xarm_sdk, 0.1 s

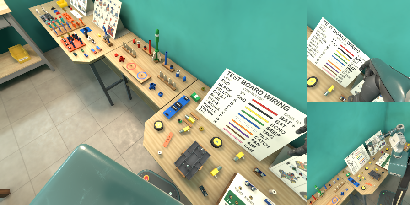R 437 -319 1089, 0 1 -100, 97 -24 0, 53, tips 15 0 124, 15 93 126, 6 44 75, -10 40 66, -21 39 60. Base. Head 28 58. Camera 113 27 1525, 46 25 -85, 48 -88 0
arm.set_servo_cartesian([436.9, -318.7, 1089.3, -179.8, -0.6, 76.1])
arm.set_gripper_position(471)
arm.move_thumb(15.3, 0.0, 124.1)
arm.move_index(14.5, 92.7, 125.6)
arm.move_middle(6.0, 43.8, 74.7)
arm.move_ring(-10.0, 40.1, 66.3)
arm.move_little(-21.5, 38.9, 59.6)
base.move(0.0, 0.0, 0.0)
head.move(28.4, 58.3)

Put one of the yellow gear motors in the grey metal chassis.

arm.set_servo_cartesian([436.6, -318.7, 1088.8, -179.8, -0.6, 76.1])
arm.move_thumb(15.3, 0.4, 124.3)
arm.move_index(14.5, 92.9, 125.6)
arm.move_middle(6.0, 43.3, 74.6)
arm.move_ring(-10.1, 40.4, 65.9)
arm.move_little(-21.1, 38.7, 59.8)
